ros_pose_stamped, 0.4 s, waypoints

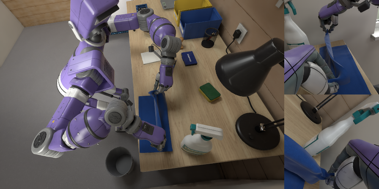R 347 -522 107, 10 -36 -93, 94 -29 21, 0, tips 14 41 123, 17 55 125, 7 45 63, -10 43 56. L 378 -266 100, -42 -8 -90, -9 100 -4, 0, tips 16 -39 123, 16 -57 124, 7 -45 62, -10 -43 56. Camera 329 -630 672, -3 53 -85, 99 -10 -10
right_pose: {position: {x: 0.3468, y: -0.5223, z: 0.1071}, orientation: {x: 0.799, y: 0.570, z: -0.066, w: 0.178}}
right_gripper: {position: 0.0000}
right_thumb: {thumb_x: 0.0145, thumb_y: 0.0406, thumb_z: 0.1226}
right_index: {index_x: 0.0166, index_y: 0.0548, index_z: 0.1245}
right_middle: {middle_x: 0.0069, middle_y: 0.0450, middle_z: 0.0625}
right_ring: {ring_x: -0.0100, ring_y: 0.0429, ring_z: 0.0560}
left_pose: {position: {x: 0.3783, y: -0.2665, z: 0.1001}, orientation: {x: 0.039, y: -0.975, z: 0.031, w: 0.217}}
left_gripper: {position: 0.0000}
left_thumb: {thumb_x: 0.0164, thumb_y: -0.0388, thumb_z: 0.1227}
left_index: {index_x: 0.0161, index_y: -0.0565, index_z: 0.1241}
left_middle: {middle_x: 0.0068, middle_y: -0.0449, middle_z: 0.0625}
left_ring: {ring_x: -0.0101, ring_y: -0.0428, ring_z: 0.0557}

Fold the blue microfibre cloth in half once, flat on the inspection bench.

right_pose: {position: {x: 0.3470, y: -0.5263, z: 0.1071}, orientation: {x: 0.799, y: 0.570, z: -0.067, w: 0.179}}
right_thumb: {thumb_x: 0.0189, thumb_y: 0.0686, thumb_z: 0.1086}
right_index: {index_x: 0.0223, index_y: 0.0260, index_z: 0.1085}
right_middle: {middle_x: 0.0068, middle_y: 0.0448, middle_z: 0.0632}
right_ring: {ring_x: -0.0099, ring_y: 0.0424, ring_z: 0.0561}
left_pose: {position: {x: 0.3790, y: -0.2627, z: 0.0982}, orientation: {x: 0.039, y: -0.975, z: 0.030, w: 0.217}}
left_gripper: {position: 0.0005}
left_thumb: {thumb_x: 0.0164, thumb_y: -0.0512, thumb_z: 0.1180}
left_index: {index_x: 0.0188, index_y: -0.0440, index_z: 0.1196}
left_middle: {middle_x: 0.0068, middle_y: -0.0450, middle_z: 0.0625}
left_ring: {ring_x: -0.0100, ring_y: -0.0422, ring_z: 0.0562}
